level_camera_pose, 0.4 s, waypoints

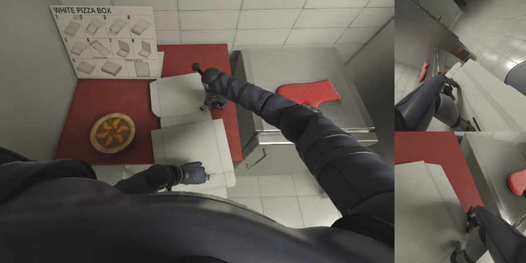R 51 692 425, -34 91 -26, 73 42 54, 28, tips 16 17 107, 16 77 107, 6 44 74, -10 40 66, -22 39 59. L -8 708 123, 0 97 24, -100 1 -2, 67, tips 15 12 123, 14 -98 126, 6 -43 75, -10 -40 66, -22 -39 60. Base. Head 11 66. Camera 1573, 0 91 41, 100 0 0
R513673356466591474573542554028t500500500i500500500m500500500r500500500l500500500 L498677281500597524400501498067t500500500i500500500m500500500r500500500l500500500 B500500500 E500500

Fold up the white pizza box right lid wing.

R512673358466591475573542554028 L498672281499597524400500498068i501498500m500499500r500500501
